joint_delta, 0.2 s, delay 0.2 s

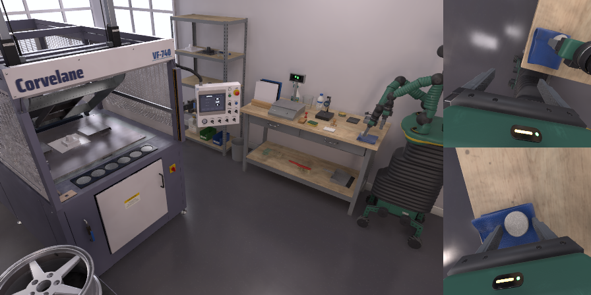R joints -2 53 44 109 -73 41 92, 455 47 50, 21 0 -98, 0 -100 0, 76. L joints 10 -4 9 136 1 48 -2, 329 205 223, 0 0 -100, 0 -100 0, 110. Torso joints 755. Base. Camera 164 2800 1276, 50 -70 -50, -81 -58 0

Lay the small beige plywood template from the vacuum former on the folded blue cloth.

R568437566536569531438503 L500499500501500500501500 B500500500
